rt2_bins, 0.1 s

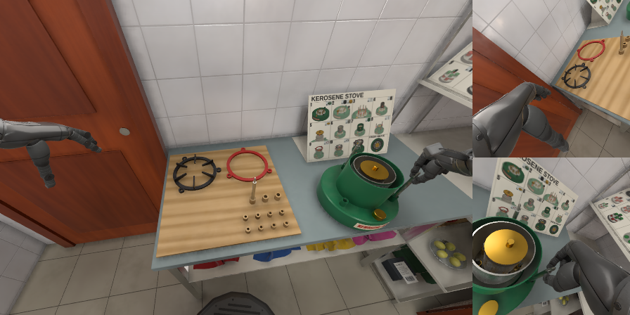R 467 -507 195, 4 -1 -100, 96 -27 4, 3, tips 15 33 125, 16 58 126, 7 45 65, -10 42 58, -22 41 53. L 332 416 313, 1 0 -100, -97 26 -1, 96, tips 15 12 123, 21 -106 124, 4 -106 125, -13 -107 122, -28 -104 102. Base. Head 5 45. Camera 71 7 631, 70 6 -71, 9 -100 0

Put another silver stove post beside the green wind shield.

0 128 128 128 128 128 128 241 128 128 128 128 129 128 128 128 128 128 128 128 128 128 128 128 128 128 128 128 128 0 128 128 128 128 128 128 128 128 128 128 128 128 128 128 128 128 128 128 128 128
